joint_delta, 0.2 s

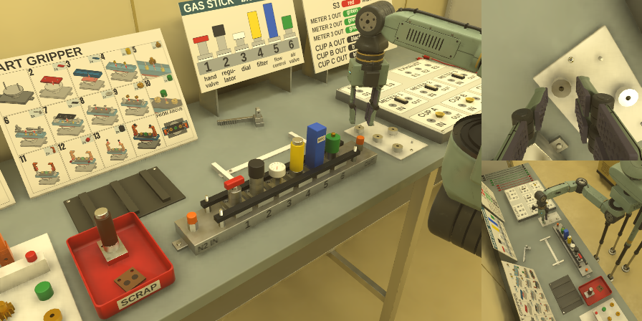R joints 81 97 -81 92 97 -99 -131, 668 -312 53, 0 0 -100, -61 -79 0, 31. Torso joints 613. Base. Camera 96 460 526, 69 -47 -55, -58 -81 -4

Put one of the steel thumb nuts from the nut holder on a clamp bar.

R501487491506487509502500 B500500500
